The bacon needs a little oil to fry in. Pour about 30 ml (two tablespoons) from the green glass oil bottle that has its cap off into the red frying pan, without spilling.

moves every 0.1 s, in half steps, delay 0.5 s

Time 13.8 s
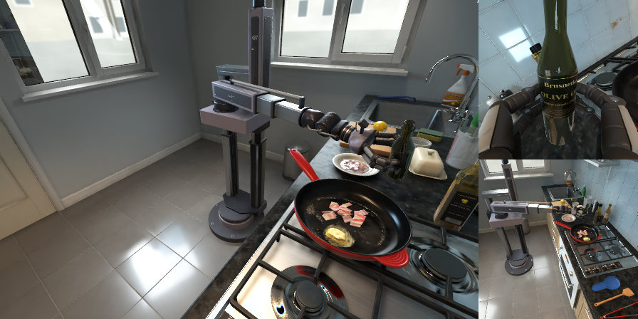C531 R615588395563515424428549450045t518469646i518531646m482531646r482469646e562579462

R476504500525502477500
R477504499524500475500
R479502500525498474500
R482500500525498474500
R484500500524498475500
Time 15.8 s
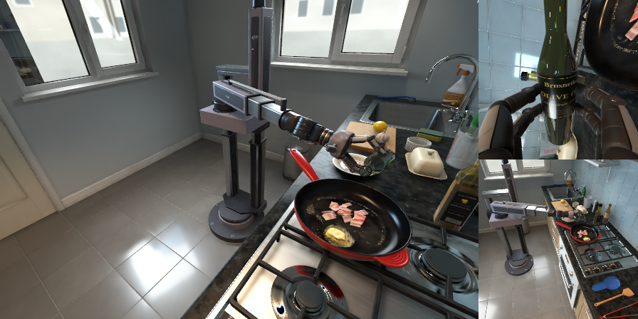C531 R601589395574517436475597497045t518469646i518531646m482531646r482469646e544579456

hold
hold
R500498503504500495500
R500498503507500492500
R500498503508500491500
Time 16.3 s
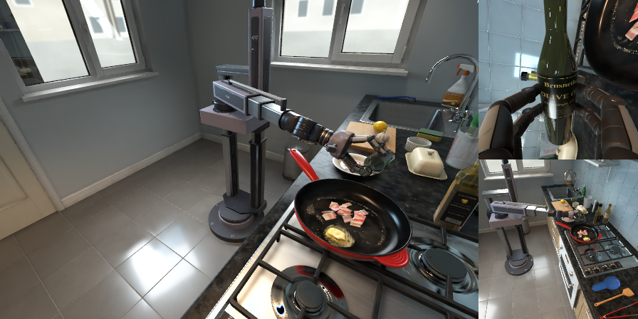C531 R601589395574518436474597497045t518469646i518531646m482531646r482469646e544579456

R500496500508500491500
R500496500509500489500
R500496500509500489500
R499498502508500491500
R497498500508500491500
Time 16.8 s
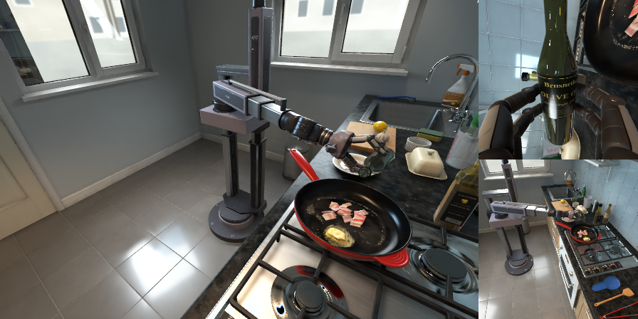C531 R602589395575517436478598500045t518469646i518531646m482531646r482469646e543579456

hold
R500498500
R502500501500500500500
hold
hold
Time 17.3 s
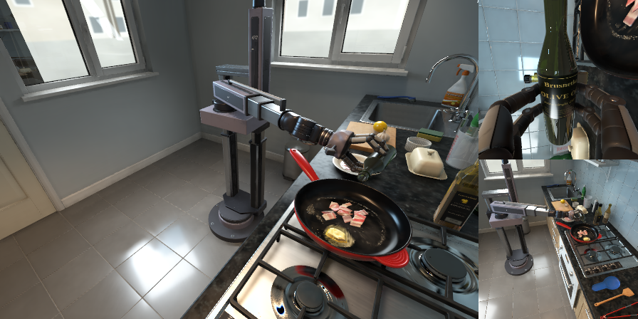C531 R602588395576516438486599509045t518469646i518531646m482531646r482469646e543579456

hold
hold
hold
hold
hold
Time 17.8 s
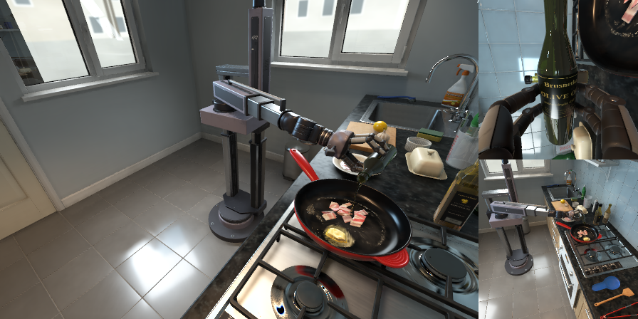C531 R602589395577516438487599510045t518469646i518531646m482531646r482469646e543579456

hold
hold
hold
hold
hold
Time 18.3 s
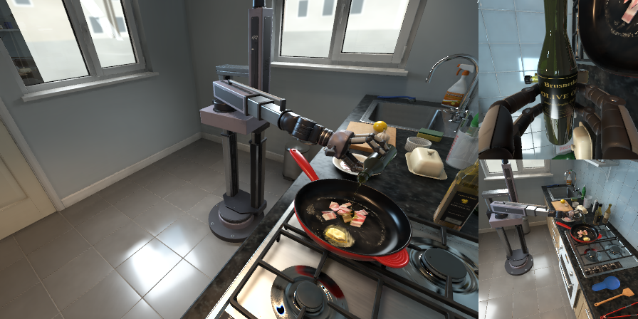C531 R602589395577516438487599510045t518469646i518531646m482531646r482469646e543579456

hold
hold
hold
hold
hold
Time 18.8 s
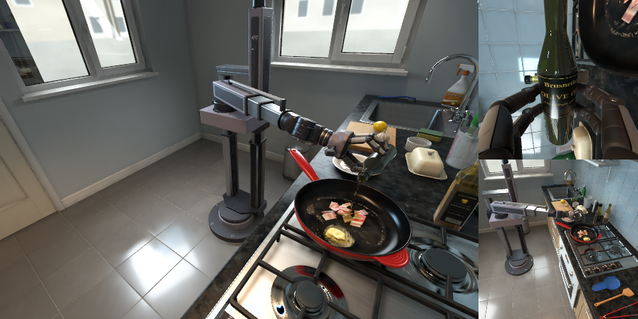C531 R602589395577516438487599510045t518469646i518531646m482531646r482469646e543579456

hold
hold
hold
hold
hold
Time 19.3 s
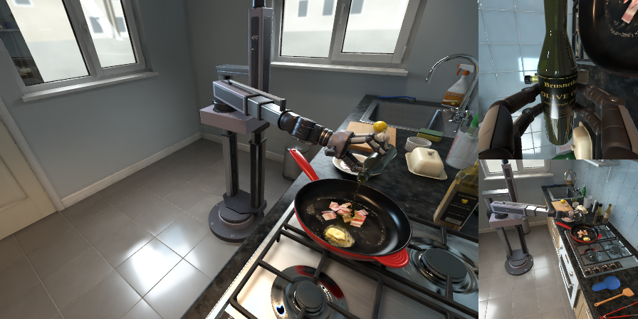C531 R602589395577516438487599510045t518469646i518531646m482531646r482469646e543579456

hold
hold
hold
hold
hold
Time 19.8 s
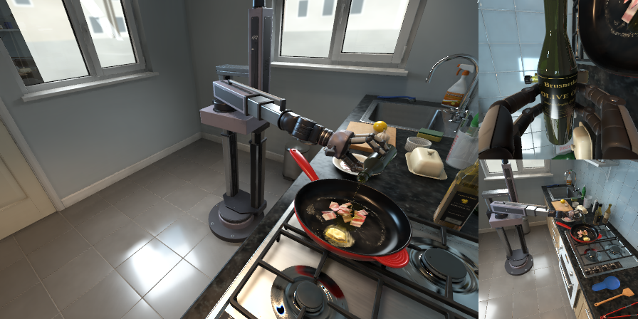C531 R602589395577516438487599510045t518469646i518531646m482531646r482469646e543579456

hold
hold
hold
hold
hold
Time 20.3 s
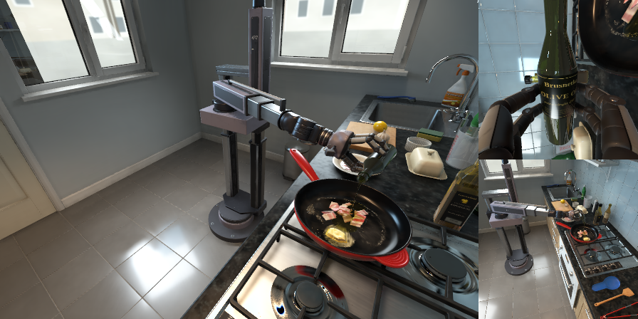C531 R602589395577516438487599510045t518469646i518531646m482531646r482469646e543579456

hold
hold
hold
hold
hold
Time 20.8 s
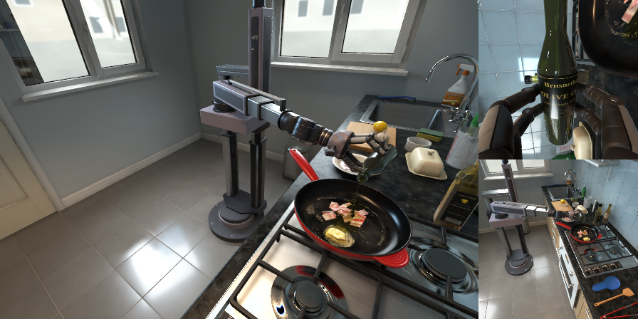C531 R602589395577516438487599510045t518469646i518531646m482531646r482469646e543579456

R500500500493500505500
R500502500488500511500
R499504502483500517500
R497504500479500521500
R500506500476502525500
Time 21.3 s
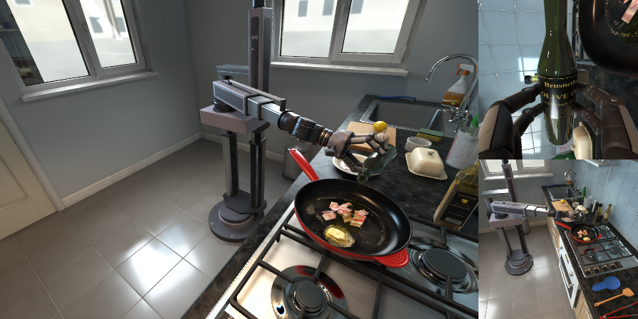C531 R602589395577516438487599510045t518469646i518531646m482531646r482469646e543579456

R507506501475504526500
R511504502475504526500
R514502502475502526500
R513502500476502525500
R517500502476502525500
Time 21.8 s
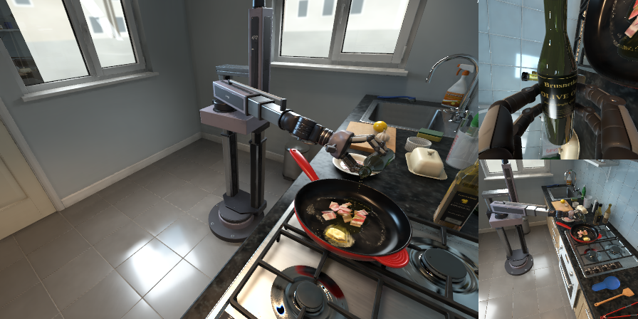C531 R601590395574518435472596494045t518469646i518531646m482531646r482469646e544579457

R519498503476502525500
R521496503474500525500
R523494501474500525500
R526492501474498525500
R527492502475498523500
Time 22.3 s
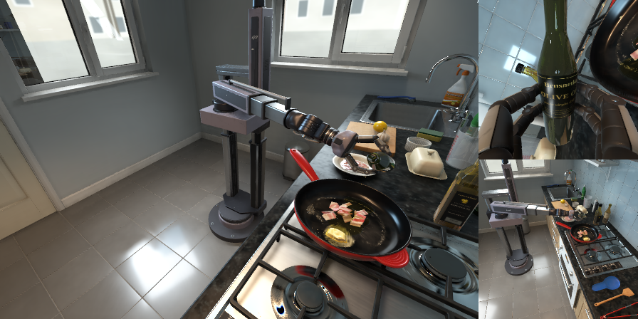C531 R605591395568519429451584476045t518469646i518531646m482531646r482469646e550579460

R528492501475498523500
R530492502475498523500
R530492502474498525500
R531492500475496523500
R534492500475496523500
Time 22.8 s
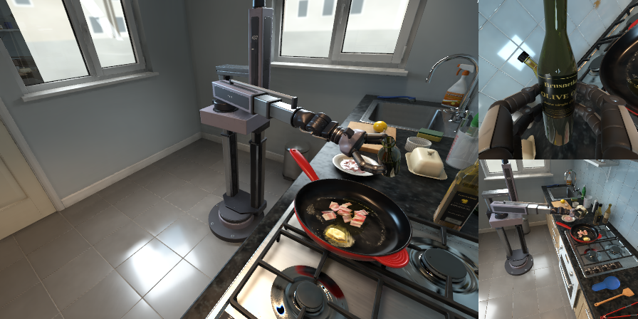C531 R611589395564517425435563458045t518469646i518531646m482531646r482469646e557579462

R536492502475496523500
R536492502476496525500
R536492502475496526500
R537494500476494525500
R534496503479494521500
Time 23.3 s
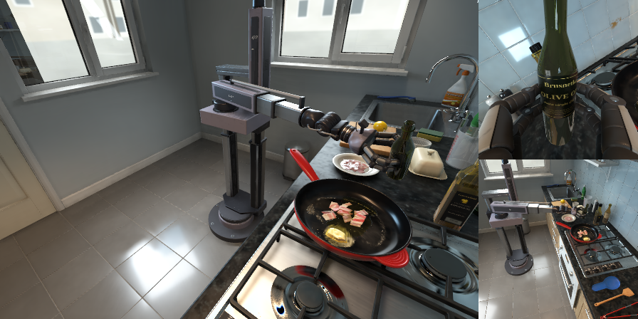C531 R619587395563514423425537445045t518469646i518531646m482531646r482469646e565579462

R526496501486496517500
R517498502490498512500
R513498500493500508500
hold
hold
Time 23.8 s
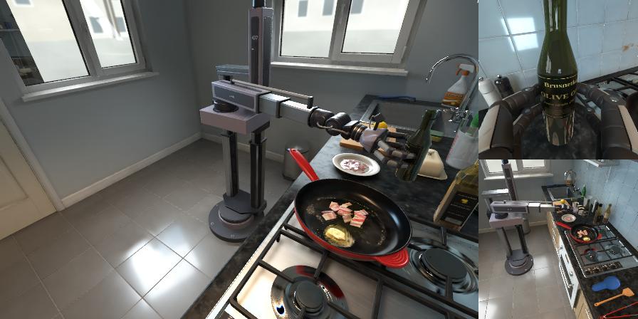C531 R628586395563511424423508437045t518469646i518531646m482531646r482469646e573579462

hold
hold
hold
hold
hold
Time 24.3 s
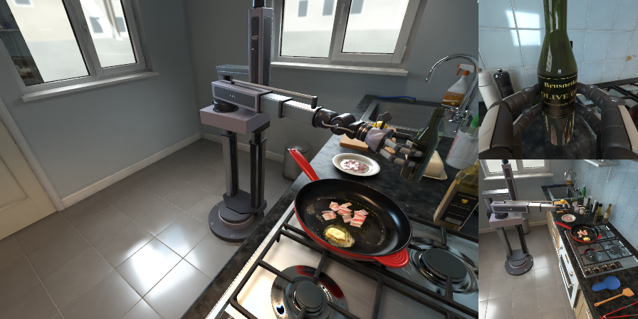C531 R631585395563511423423500436045t518469646i518531646m482531646r482469646e576579462

hold
hold
hold
hold
hold
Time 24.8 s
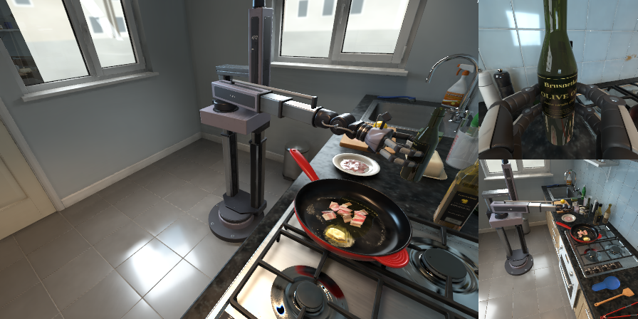C531 R631585395563511423423500436045t518469646i518531646m482531646r482469646e576579462

hold
hold
hold
R500502500
R500512500e500514500
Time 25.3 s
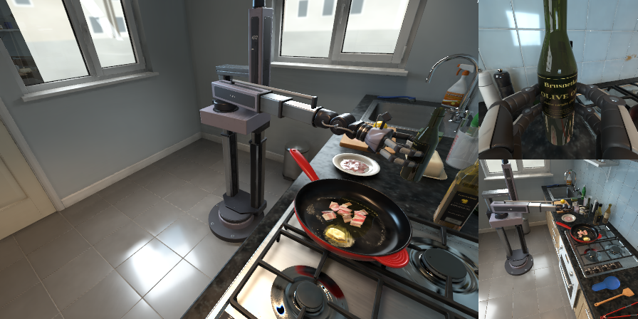C531 R631585395563511423423500436045t518469646i518531646m482531646r482469646e576579462

R499528502e500530500
R499546502e499542502
R500556500e500548500
R500556500e501548498
R500556500e500548500
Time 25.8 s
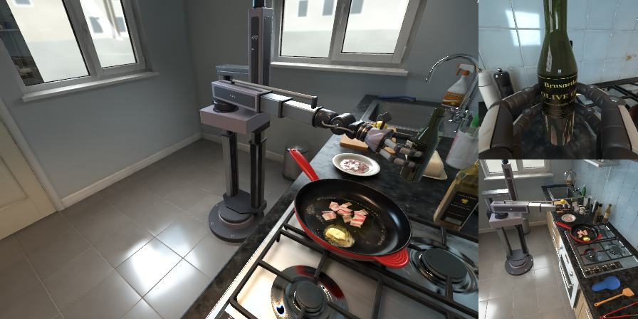C531 R631586395563511423423500436045t518469646i518531646m482531646r482469646e576579462

R499550502e500546500
R499550502e500548500
R500542500e500546500
R500528500e500538500
Re500518500
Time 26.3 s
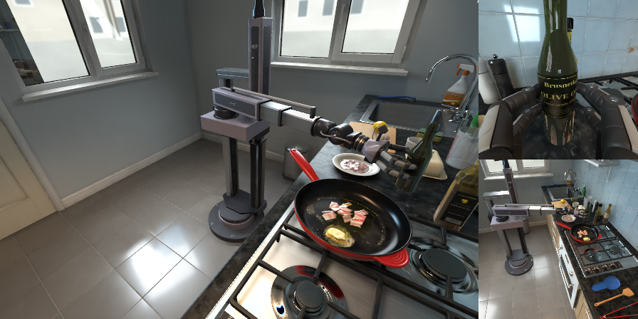C531 R631599395563513423423500436045t518469646i518531646m482531646r482469646e576591462

hold
hold
hold
R500500500t500523493i500467489m500467489r500532489
Rt500510498i500486497m500486497r500514497
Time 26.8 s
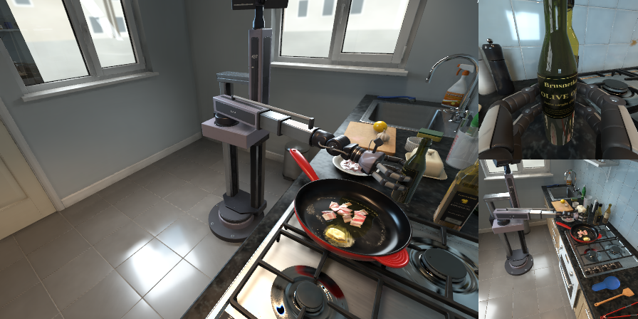C531 R631608395563511423423500436045t518469646i518531646m482531646r482469646e576601462

Rt500499500i500500501m500500501r500500501
Rt500499500i500501500m500501500r500499500
Rt500499500i500501500m500501500r500499500
Rt500498499i500501499m500501499r500499499
Rt500496500i500504500m500504500r500496500
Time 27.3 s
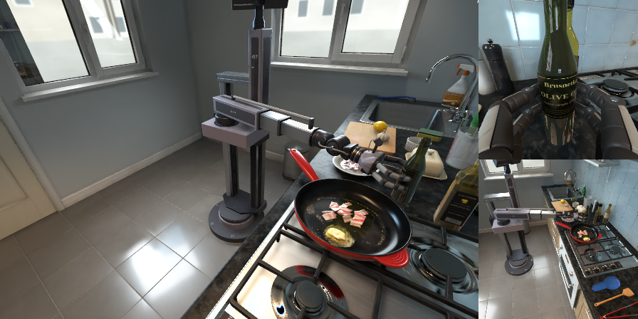C531 R631608395563511423423500436046t518469646i518531647m482531647r482469646e576601462

Rt500490500i500510499m500510499r500490499
Ri500510500m500510500r500490500
hold
Ri500503500m500503500
Rr500499500
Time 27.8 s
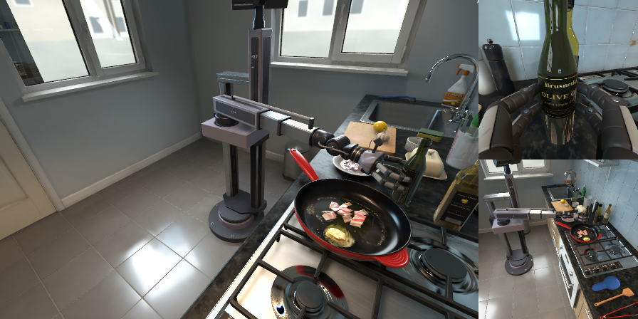C531 R631607395563511423423500436053t518465646i518534647m482534647r482466646e576601462

R499502502t500498500i500501500m500501500r500499500
R494502510t500496500i500504500m500504500r500496500
R486500520t500499500i500501500m500501500r500499500
R472500536t500494500i500506500m500506500r500494500
R458500549t500498500i500501500m500502500r500498500
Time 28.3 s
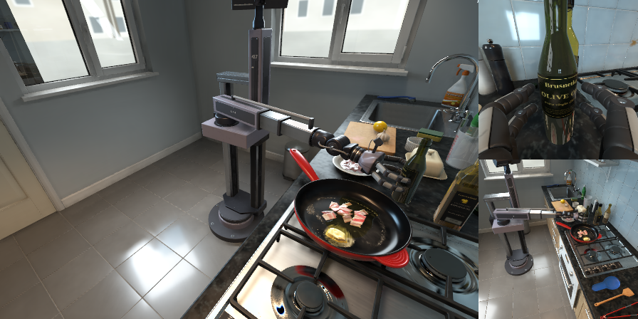C531 R631608395563511423423500436071t518457646i518544647m482544647r482456646e576601462

R451500561t500494500i500506500m500506500r500493500
R447500565t500499500i500501500m500501500r500499500
R452500559t500494500i500507500m500506500r500494500
R460500547t500498500i500501500m500501500r500499500
R473502532t500495500i500506500m500506500r500494500
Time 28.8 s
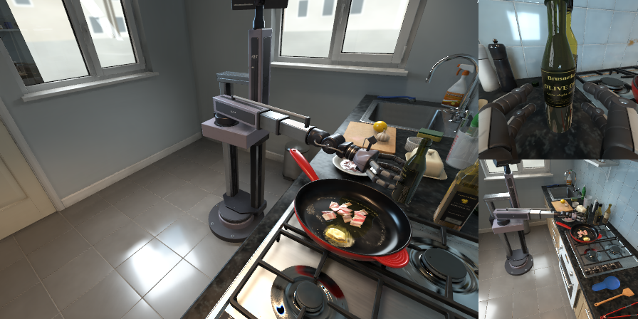C531 R625608402563511423423500436081t518451646i518548647m482548647r482452647e571601468

R482502521t500493500i500508500m500508500r500492500
R492500509t500493500
hold
hold
hold
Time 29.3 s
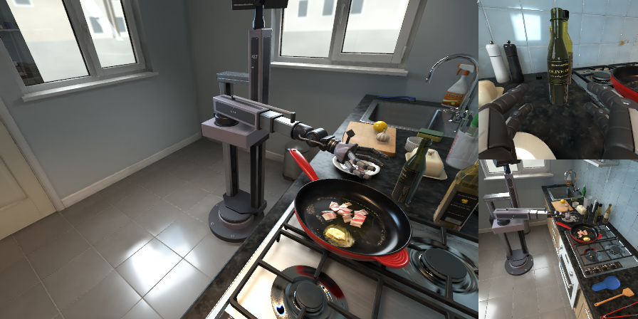C531 R614608415563511423423500436091t518446647i518553647m482553647r482447647e559601482

hold
hold
hold
hold
hold
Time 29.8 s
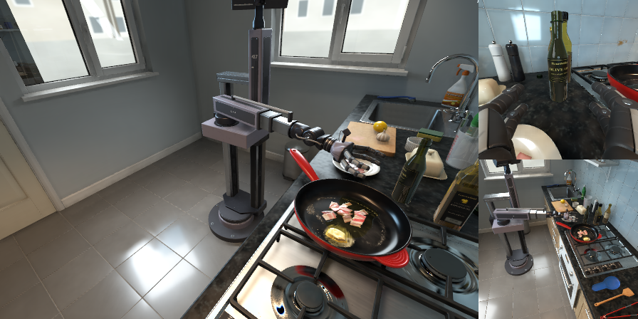C531 R613608417563511423423500436105t518439647i518560647m482560647r482440647e558601483

hold
hold
hold
hold
hold
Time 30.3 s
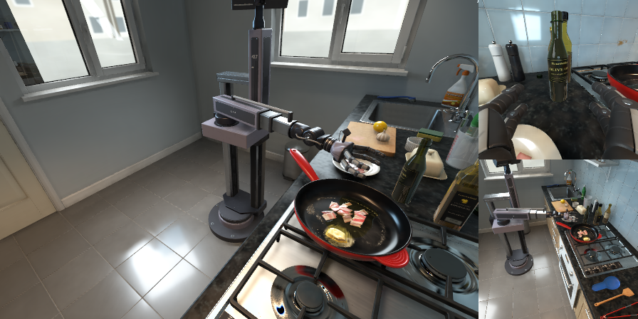C531 R613608417563511423423500436105t518439647i518560647m482560647r482440647e558601483

hold
hold
hold
hold
hold
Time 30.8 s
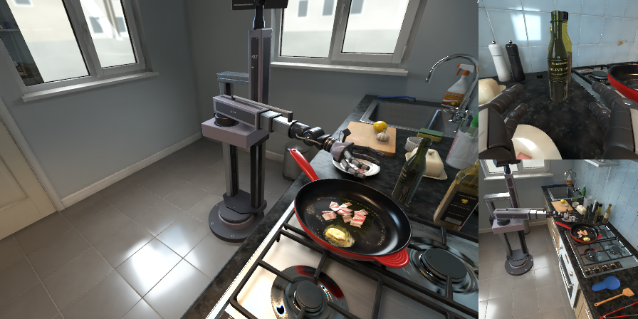C531 R613608417563511423423500436105t518439647i518560647m482560647r482440647e558601483

hold
hold
hold
hold
hold
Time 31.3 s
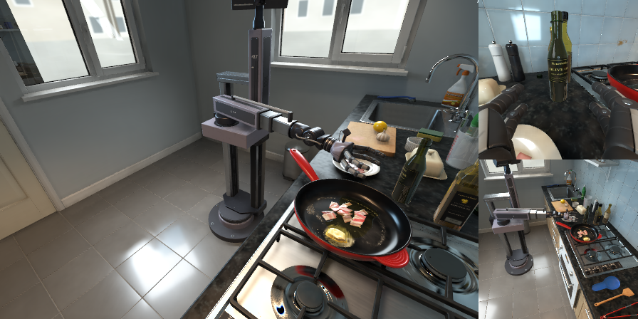C531 R613608417563511423423500436105t518439647i518560647m482560647r482440647e558601483

done
